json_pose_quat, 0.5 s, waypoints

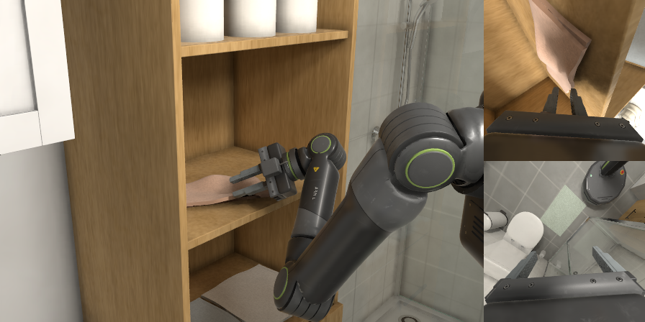R 398 -564 1339, 0 0 -100, 0 100 0, 110. L 464 477 1221, 23 87 -43, -64 -20 -74, 23. Camera -582 504 1627, 95 -3 -31, -3 -100 0
{"right": {"position": [0.398, -0.564, 1.339], "rotation": [0.001, 0.000, -1.000, -0.001], "gripper": 0.110}, "left": {"position": [0.464, 0.477, 1.221], "rotation": [0.525, -0.769, 0.353, 0.093], "gripper": 0.023}}

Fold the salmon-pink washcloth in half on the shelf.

{"right": {"position": [0.396, -0.564, 1.339]}, "left": {"position": [0.426, 0.416, 1.268], "rotation": [0.542, -0.713, 0.434, 0.097], "gripper": 0.060}}
